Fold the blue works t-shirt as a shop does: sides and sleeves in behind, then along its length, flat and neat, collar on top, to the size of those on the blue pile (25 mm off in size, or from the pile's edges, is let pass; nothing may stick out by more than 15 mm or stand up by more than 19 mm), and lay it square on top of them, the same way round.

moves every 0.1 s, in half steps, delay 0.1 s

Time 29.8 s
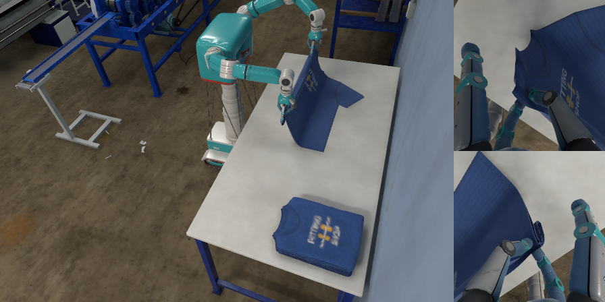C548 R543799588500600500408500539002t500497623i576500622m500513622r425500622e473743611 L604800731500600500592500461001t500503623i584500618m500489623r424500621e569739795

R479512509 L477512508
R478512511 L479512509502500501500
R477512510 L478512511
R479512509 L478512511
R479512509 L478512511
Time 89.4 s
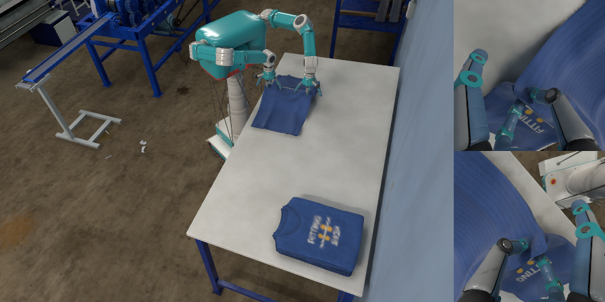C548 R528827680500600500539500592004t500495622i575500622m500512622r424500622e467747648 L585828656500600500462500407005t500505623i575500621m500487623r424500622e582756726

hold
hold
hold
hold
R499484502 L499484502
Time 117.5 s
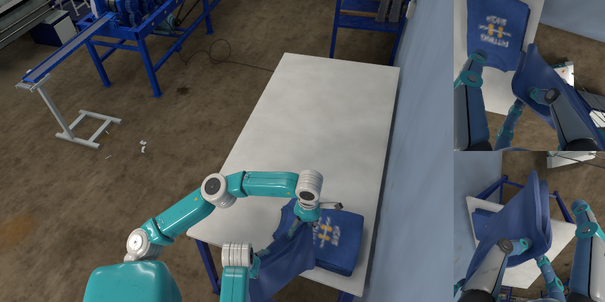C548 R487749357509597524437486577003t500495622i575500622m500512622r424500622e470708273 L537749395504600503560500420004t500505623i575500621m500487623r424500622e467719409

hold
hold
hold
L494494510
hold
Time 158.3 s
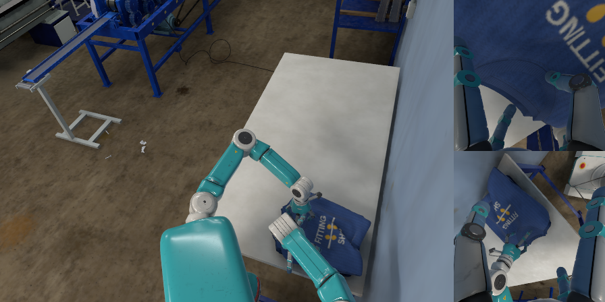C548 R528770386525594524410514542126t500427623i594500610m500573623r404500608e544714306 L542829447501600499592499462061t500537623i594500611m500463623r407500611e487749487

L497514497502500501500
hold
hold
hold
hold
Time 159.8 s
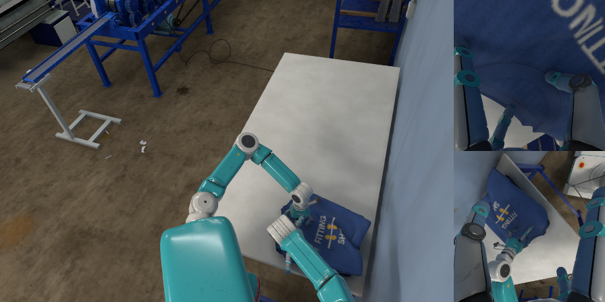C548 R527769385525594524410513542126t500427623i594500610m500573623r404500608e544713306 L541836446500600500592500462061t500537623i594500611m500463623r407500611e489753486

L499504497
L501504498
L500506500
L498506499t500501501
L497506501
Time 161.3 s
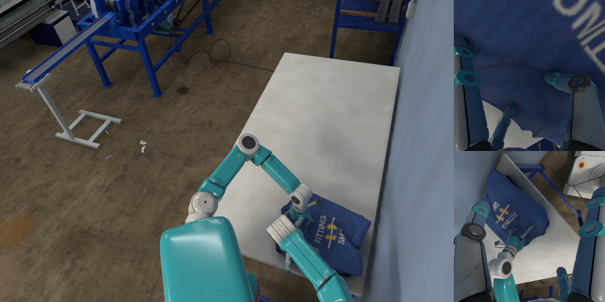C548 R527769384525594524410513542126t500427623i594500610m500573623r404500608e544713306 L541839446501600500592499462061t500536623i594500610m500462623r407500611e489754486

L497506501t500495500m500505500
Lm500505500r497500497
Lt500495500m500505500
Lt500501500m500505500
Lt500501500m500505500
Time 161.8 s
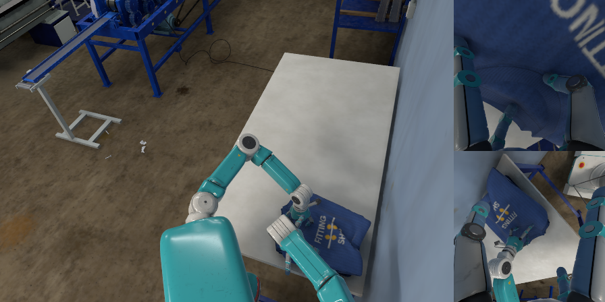C548 R527769384525594524410513542126t500427623i594500610m500573623r404500608e544713306 L542838446501600500592499462055t500534623i594500611m500465623r407500611e489754486

Lm500505500
Lm500505500
Lm500506500
hold
Lm500506500
Lm500506500
Lm500506500
Lt500496499m500506498r497500497
Lt500492498i501500499m500511496r499500499
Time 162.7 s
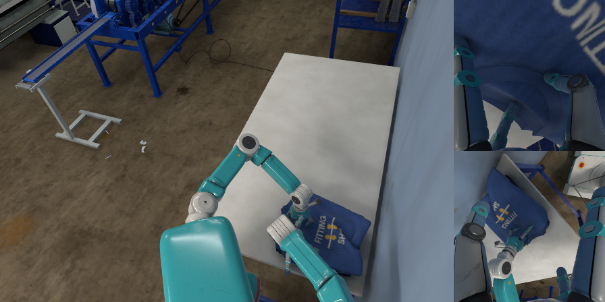C548 R527769384525594524410513542126t500427623i594500610m500573623r404500608e544713306 L542838446501600500592500462052t500536623i594500611m500471624r407500612e489754486

Lt500490498i497500502m500513495r502500502
Li495500504r504500503
Lt500492498i495500504m500506498r505500503
Lt500493499i497500502m500504500r504500503
Li498500502m500504500r506500504
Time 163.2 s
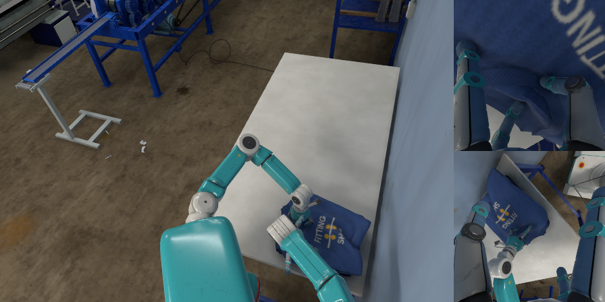C548 R527769384525594524410513542126t500427623i594500610m500573623r404500608e544713306 L542839446501600500592499462031t500528621i587500616m500483619r413500616e489754486

Lt500495499r506500504
Lt500494499i498500501m500504499r503500502
Lt500494499r502500501
Lm500503499
Lt500495499m500503499
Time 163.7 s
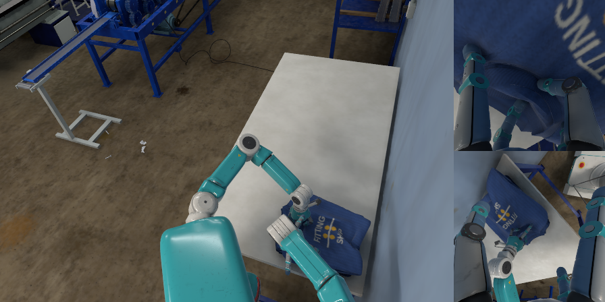C548 R527769384525594524410513542126t500427623i594500610m500573623r404500608e544713306 L542839446501600500592499462023t500523621i583500619m500487619r417500619e489754486

Lr502500501
Lm500503499r503500501
Lt500496500
Lt500496499m500502500r503500501
Lm500502500r504500502
Lt500495499m500503500r504500502
hold
Lt500495499m500503499
Lt500495499m500503499
Lm500504499
Lt500495499
Lm500504498
Lt500494498m500504498
Lt500489495i504500498m500511493r501500500
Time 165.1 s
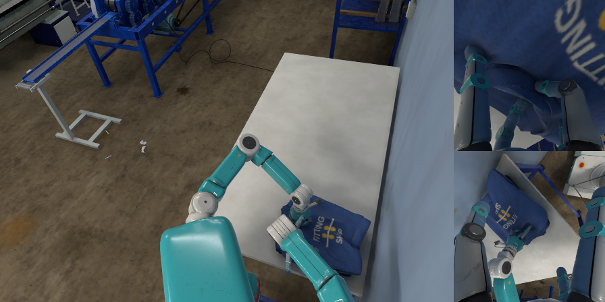C548 R527769384525594524410513542126t500427623i594500610m500573623r404500608e544713306 L542839446501600500592499462014t500519622i582500619m500492619r423500621e489754485

Lt500485493m500516490
Lt500486493i503500498m500515490
L495502502m500512492r501500501
L495498502i499500501
L492494503r502500501
L492490503m500512492
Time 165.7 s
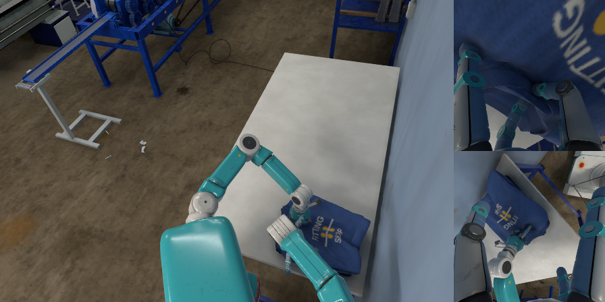C548 R527769384525594524410513542126t500427623i594500610m500573623r404500608e544713306 L542839446500600500592500462004t500514620i585500617m500497617r423500621e489754485

L492486503t500489494
L495484502
L495484502499500502500t500488494i501500499m500512492
L495484502
L495486502m500513492
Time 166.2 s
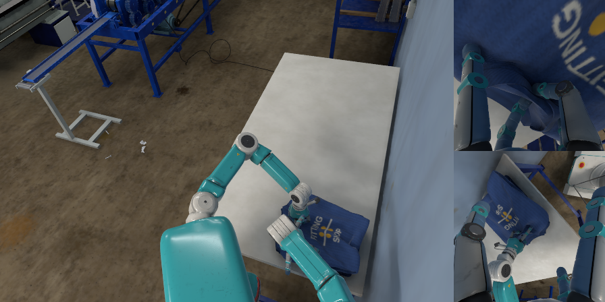C548 R527769385525594524410513542126t500427623i594500610m500573623r404500608e544713306 L540836447499600500592500462003t500514620i583500619m500497617r425500622e488753486

L492486503
L484488507t500487493
L480490507m500514491
L477492508
L479490509
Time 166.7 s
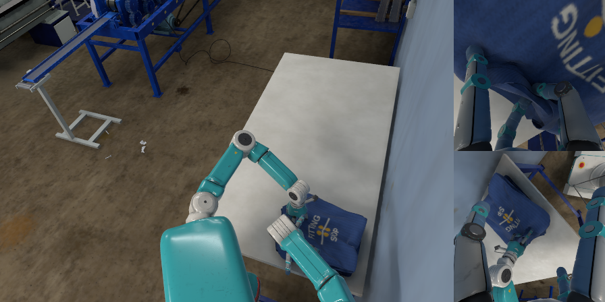C548 R527769385525594524410513542126t500427623i594500610m500573623r404500608e544713306 L538834448499600500592501462003t500514621i581500620m500498618r425500622e485751488

L480490507t500486492
L480490507
L479490509m500515490
L479490509
L480490507
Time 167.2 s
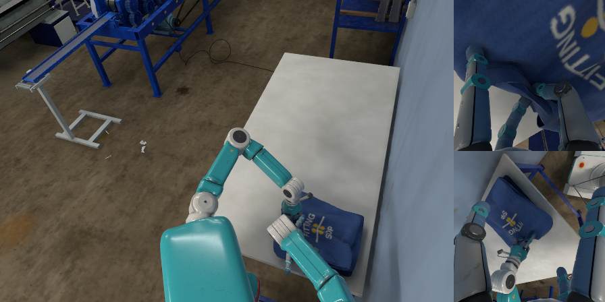C548 R527769385525594524410513542126t500427623i594500610m500573623r404500608e544713306 L532832450499600500592501462003t500514621i581500620m500498618r425500622e480749490

L485492505m500515489
hold
L497496501
hold
Lt500485492
hold
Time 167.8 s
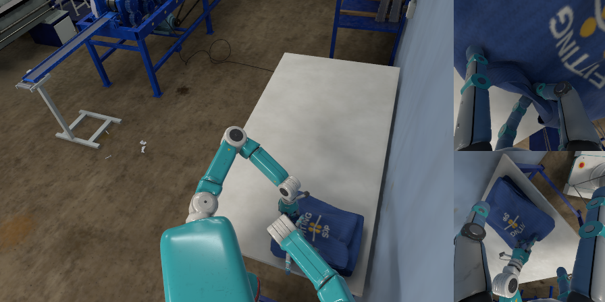C548 R527769385525594524410513542126t500427623i594500610m500573623r404500608e544713306 L530831451499600500592501462002t500514621i581500620m500498618r425500622e477748491

L503498497
L511498494
L514500493
L516500492
L516500492
L516500492
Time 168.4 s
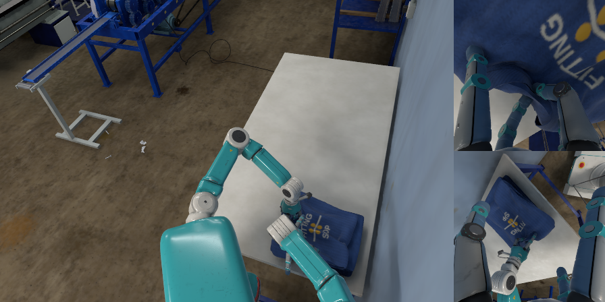C548 R527769385525594524410513542126t500427623i594500610m500573623r404500608e544713306 L533832450499600500592501462002t500513622i581500620m500498618r425500622e480749490

L516500492501500498500
L518500492
L518500492
L516500492
L515500491t500485491
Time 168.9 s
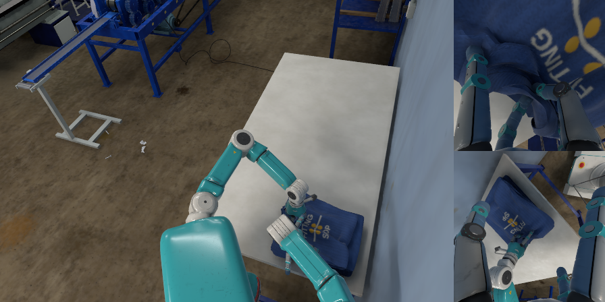C548 R527769385525594524410513542126t500427623i594500610m500573623r404500608e544713306 L538833448500600500592500462002t500513622i581500620m500498618r425500622e485751488

L514502493
L513504495
L510504496
L510504496
L511504494
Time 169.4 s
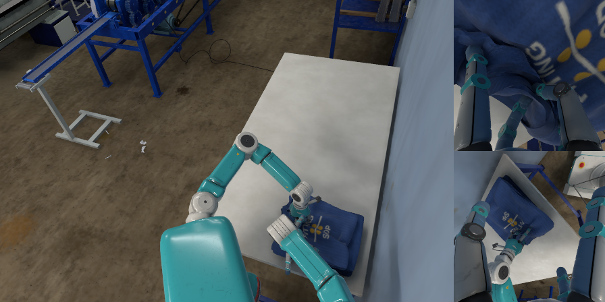C548 R527769385525594524410513542126t500427623i594500610m500573623r404500608e544713306 L542835446500600500592500462002t500513622i581500620m500498618r425500622e488753486

L509502495
L503500497
hold
hold
hold
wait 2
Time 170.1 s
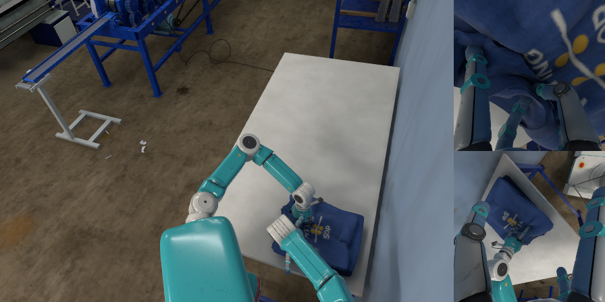C548 R527769385525594524410513542126t500427623i594500610m500573623r404500608e544713306 L543836446500600500592500462002t500514622i581500620m500498618r425500622e490754485

hold
L501494498500502500500i504500498
L501490498t500492495m500506495r494500497
R498496499 L501488498t500506499i508500495m500487502r488500494
L500486500t500515501i511500492m500474504r484500491e497490501
L498480504t500517502m500473505r487500491e495482502
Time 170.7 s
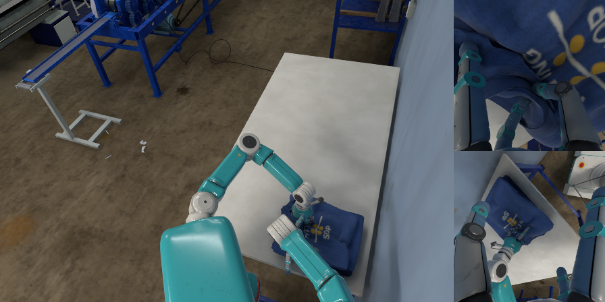C548 R527769385525594524410513542126t500427623i594500610m500573623r404500608e544713306 L544834445500600500592500461010t500516621i587500616m500492619r417500618e490753485

L498472506501500498500t500512502m500480503r491500493
L499468508t500504501i505500495m500491501
L499468508i503500497m500498500r498500498
L499468508i503500497r498500498
L501466509
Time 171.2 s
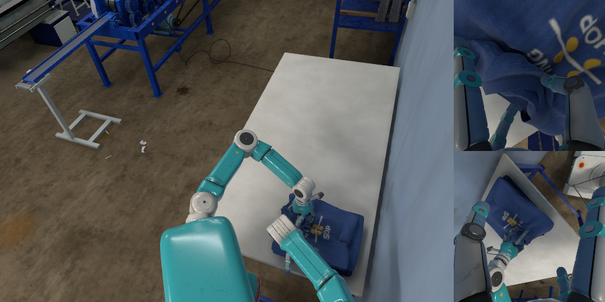C548 R527769385525594524410513542126t500427623i594500610m500573623r404500608e544713306 L544827447501600500592500461047t500530623i593500612m500470623r409500613e488749486

L503466519
L506464528r496500497
L507462531
L506462533
L506462533r497500497
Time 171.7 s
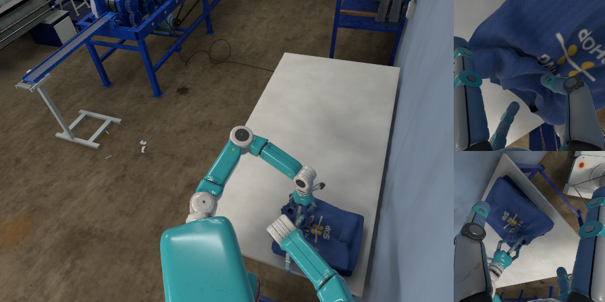C548 R527769385525594524410513542126t500427623i594500610m500573623r404500608e544713306 L545818454501600500592500461047t500530624i593500612m500470623r407500612e485745487

L506462533r497500497
L508462533r497500497
L507466531
L503478519
hold
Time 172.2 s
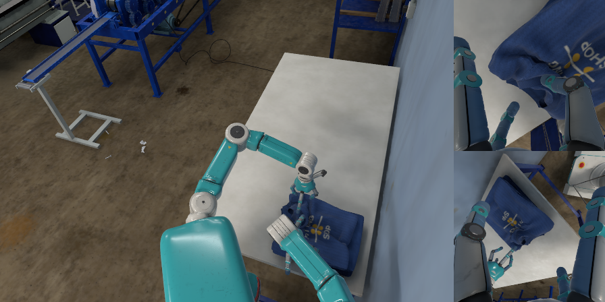C548 R527769385525594524410513542126t500427623i594500610m500573623r404500608e544713306 L547809463501600500592499461047t500530624i593500612m500470623r407500611e481741488

hold
L498496499
B500500501
B499500510
B496500527
L495496502 B494500545
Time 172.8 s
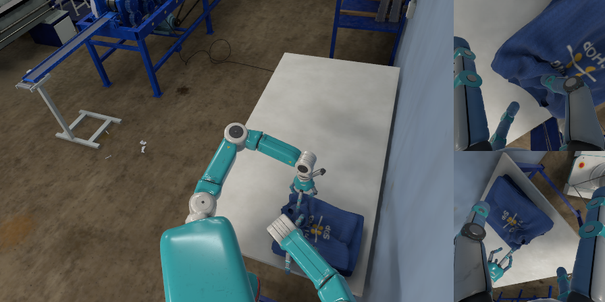C548 R527769386525594525410513541126t500427623i594500610m500573623r404500608e544713306 L545809464500600500593500463047t500530624i593500612m500470623r407500611e480741488

R491496501 B493502554
R497498503500498500500 L497498501 B492504556
B493505554
B496506545
B498508526
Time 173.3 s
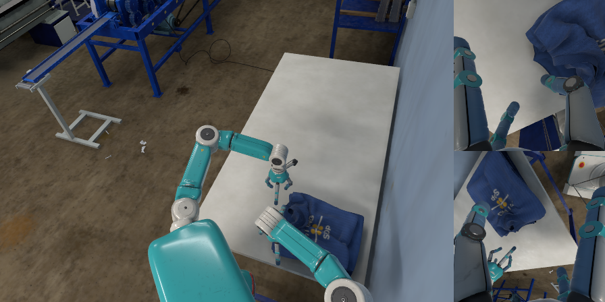C548 R515769395520594529404513523126t500427623i594500610m500573623r404500608e547713320 L519809476501600501598500480047t500530624i593500612m500470623r407500611e452741488

R503498499
R502498496 L503496497
hold
hold
L498498499
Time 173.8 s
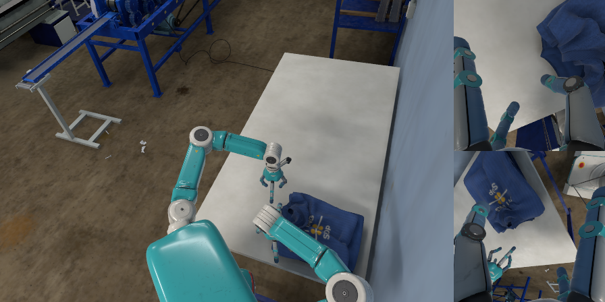C548 R514769396519594530403513520126t500427623i594500610m500573623r404500608e548713324 L516809477500600500599500483047t500530624i593500612m500470623r407500611e446741487

hold
hold
hold
R501518507497502501500t500507500i502500498m500494500 L510504497500502500500 B500500500
R507538516496504505500t500513500m500488500 L522510498500504500500
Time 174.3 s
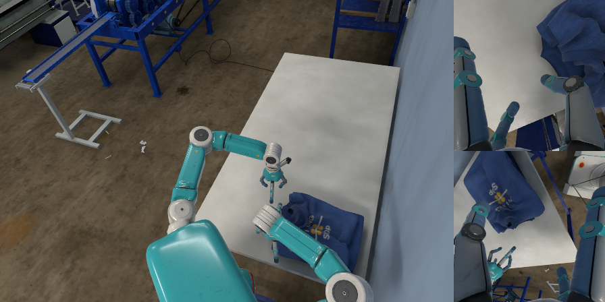C548 R514770397519594530403513520126t500427623i594500610m500573623r404500608e548713324 L516809477500600501599500483047t500530624i593500612m500470623r407500611e446741487

R510546519496506505500t500512500m500488500 L528514501500506500500
R510546517496506505500t500509500m500489500 L527512498500506500500
R507544516496504505500t500506500m500489500 L524510495500506500500
R507544516494504504500t500505500m500489500 L525510497500506500500
R508544518494504504500t500505500m500489500 L527512498500506500500
